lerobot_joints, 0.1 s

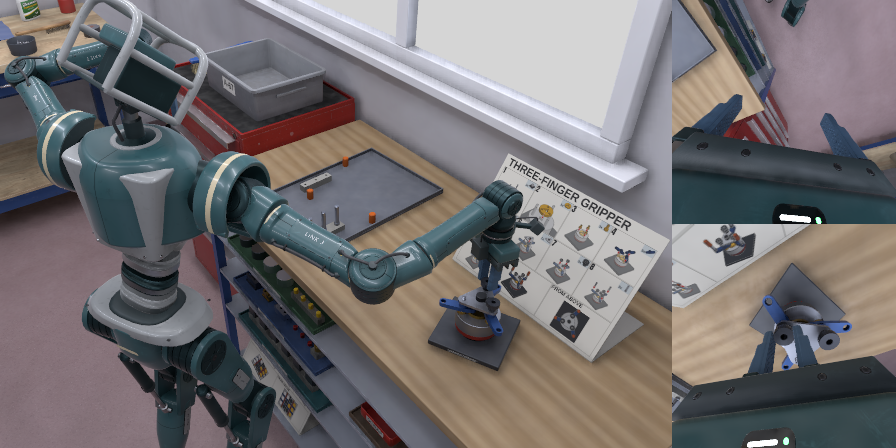R joints -35 75 57 73 -109 106 11, 259 -699 136, 0 0 -100, -67 -74 0, 26. L joints 118 64 -89 125 -65 104 -91, 330 248 273, 0 0 -100, -42 91 0, 110. Torso joints 454. Base. Camera -762 -862 1023, 71 37 -60, 45 -89 -1
{"right_j1.pos": -35.3, "right_j2.pos": 74.6, "right_j3.pos": 57.3, "right_j4.pos": 72.9, "right_j5.pos": -108.9, "right_j6.pos": 105.6, "right_j7.pos": 10.7, "right_grip.pos": 24, "left_j1.pos": 117.5, "left_j2.pos": 64.2, "left_j3.pos": -89.0, "left_j4.pos": 124.7, "left_j5.pos": -65.1, "left_j6.pos": 103.8, "left_j7.pos": -91.4, "left_grip.pos": 100, "t1.pos": 454.3, "forward.pos": 0.0, "left.pos": 0.0, "turn_left.pos": 0.0}

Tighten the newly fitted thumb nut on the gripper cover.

{"right_j1.pos": -32.9, "right_j2.pos": 74.5, "right_j3.pos": 55.5, "right_j4.pos": 72.4, "right_j5.pos": -109.7, "right_j6.pos": 105.9, "right_j7.pos": 36.4, "right_grip.pos": 15, "left_j1.pos": 117.5, "left_j2.pos": 64.1, "left_j3.pos": -89.0, "left_j4.pos": 124.5, "left_j5.pos": -65.1, "left_j6.pos": 103.8, "left_j7.pos": -91.4, "left_grip.pos": 100, "t1.pos": 454.1, "forward.pos": 0.1, "left.pos": 0.2, "turn_left.pos": 0.0}
